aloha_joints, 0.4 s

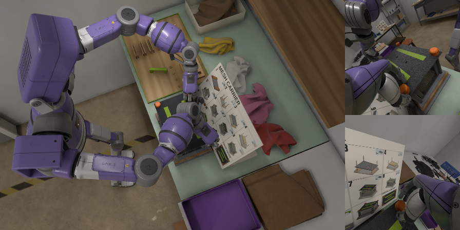R joints 92 15 -98 74 45 -89 111, 579 -78 187, 1 -1 -100, 70 -71 1, 31, tips 11 22 124, 24 67 125, 6 69 125, -10 42 58. L joints 91 41 -93 71 120 -62 -77, 507 153 186, -1 1 -100, 7 100 1, 31, tips 17 -23 125, 24 -70 126, 6 -69 125, -10 -42 59. Torso joints 504. Base. Camera 454 -413 1414, -2 35 -94, 100 -8 -5
[1.585, 0.709, -1.621, 1.241, 2.096, -1.082, -1.336, 0.33, 0.017, -0.023, 0.125, 0.024, -0.070, 0.126, 0.006, -0.069, 0.125, -0.010, -0.042, 0.059, 1.614, 0.256, -1.703, 1.291, 0.783, -1.550, 1.944, 0.32, 0.011, 0.022, 0.124, 0.024, 0.067, 0.125, 0.006, 0.069, 0.125, -0.010, 0.042, 0.058, 0.504, 0.000, 0.000, 0.000]

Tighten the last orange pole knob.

[1.587, 0.795, -1.643, 1.395, 2.017, -0.895, -1.066, 0.34, 0.016, -0.023, 0.125, 0.023, -0.071, 0.126, 0.006, -0.071, 0.125, -0.010, -0.041, 0.065, 1.623, 0.342, -1.721, 1.410, 0.741, -1.435, 1.805, 0.35, 0.014, 0.022, 0.124, 0.024, 0.071, 0.126, 0.006, 0.071, 0.125, -0.010, 0.040, 0.066, 0.504, 0.000, 0.000, 0.000]
